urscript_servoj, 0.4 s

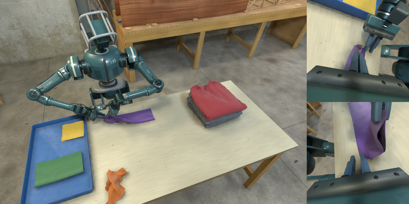R joints 47 68 -92 129 -91 27 -42, 265 -100 818, 1 77 -64, 99 -9 -10, 16. L joints 71 23 -86 108 -91 66 -10, 335 -61 891, -21 -47 -86, -98 6 21, 3. Torso joints 385. Base. Camera 1320 -39 1938, -68 23 -70, 32 95 0
servoj([0.8246, 1.1934, -1.5997, 2.2459, -1.5919, 0.4637, -0.7378]) # right
rq_move(217) # right
servoj([1.2414, 0.4030, -1.5034, 1.8788, -1.5849, 1.1435, -0.1804]) # left
rq_move(249) # left
set_torso([0.385])
set_base([0.000, 0.000, 0.0000])

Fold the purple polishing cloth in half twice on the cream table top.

servoj([0.8248, 1.1910, -1.6005, 2.2435, -1.5934, 0.4659, -0.7354]) # right
servoj([1.2606, 0.4083, -1.4897, 1.9095, -1.5720, 1.1585, -0.1504]) # left
rq_move(255) # left
set_base([0.000, 0.000, -0.0001])
